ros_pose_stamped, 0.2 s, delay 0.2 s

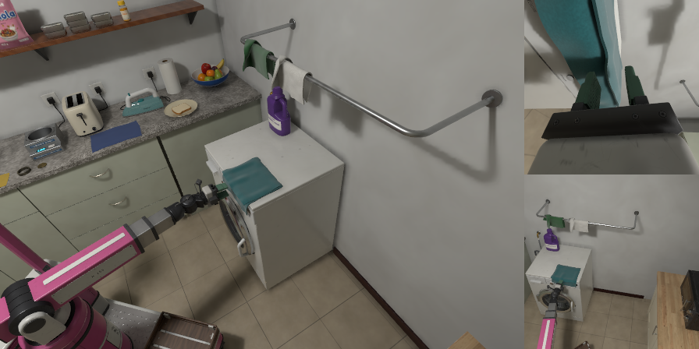R 409 696 864, 70 71 -9, 7 6 100, 41. Camera 915 -167 1860, -24 69 -68, 96 25 -9
pose: {position: {x: 0.4089, y: 0.6962, z: 0.8643}, orientation: {x: 0.283, y: 0.683, z: 0.623, w: 0.256}}
gripper: {position: 0.0406}

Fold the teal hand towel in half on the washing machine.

pose: {position: {x: 0.4220, y: 0.7091, z: 0.8651}, orientation: {x: 0.283, y: 0.683, z: 0.623, w: 0.256}}
